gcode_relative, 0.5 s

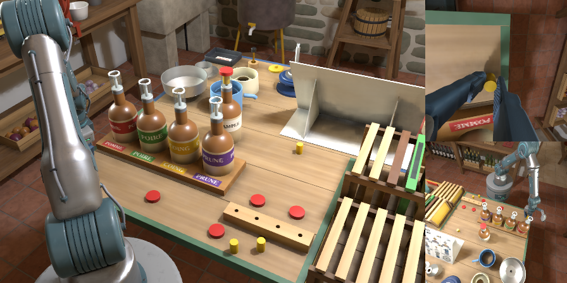R 533 239 31, 14 15 -98, 68 71 21, 21. Base. Camera -410 -293 829, 79 9 -61, 8 -100 -4

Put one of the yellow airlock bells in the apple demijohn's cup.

G91 G1 X-0.8 Y0.4 Z36.7 A-0.1 B0.1 C0.0 S14.9
